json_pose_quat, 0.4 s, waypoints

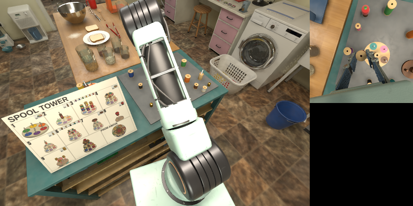R 711 -95 115, 22 -21 -95, -69 -72 0, 35. Base. Head -18 54. Camera -11 113 696, 56 -18 -81, -30 -95 0
{"arm": {"position": [0.711, -0.095, 0.115], "rotation": [0.058, 0.917, -0.367, 0.141], "gripper": 0.035}, "base": [0.000, 0.000, 0.000], "head": [-0.306, 0.949]}

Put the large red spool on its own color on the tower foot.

{"arm": {"position": [0.687, 0.051, 0.122], "rotation": [0.056, 0.924, -0.353, 0.136], "gripper": 0.027}}
